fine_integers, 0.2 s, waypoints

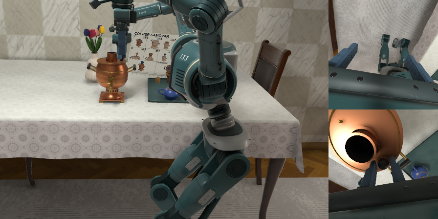R 364 -522 1023, 1 0 -100, -58 -82 -1, 30. L 352 224 1230, 0 0 -100, 0 -100 0, 110. Base. Camera 334 1353 1466, -11 -92 -37, -99 9 5
36367,-52192,102322,-29888,9480,-83,2952,35167,22370,123014,31416,23,11,11000,0,0,0

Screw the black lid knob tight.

36328,-52277,102323,-30341,7902,-78,2952,35187,22368,122941,31415,24,12,11000,-39,-37,0
